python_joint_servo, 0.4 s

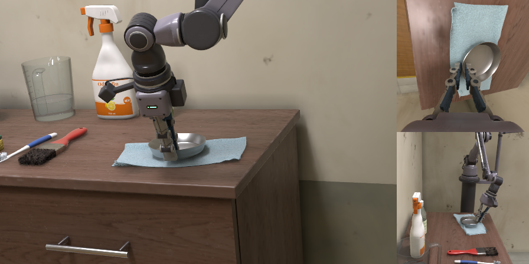R joints -9 51 136 -21 90 0, 550 2 31, 6 -35 -93, 16 -92 36, 9. Camera 87 965 363, 37 -89 -28, -93 -36 -10
arm.servo_j([-0.160, 0.884, 2.368, -0.368, 1.565, -0.007])
arm.gripper.move(0.009)

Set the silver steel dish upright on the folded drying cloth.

arm.servo_j([-0.161, 0.881, 2.361, -0.369, 1.566, -0.005])
arm.gripper.move(0.024)
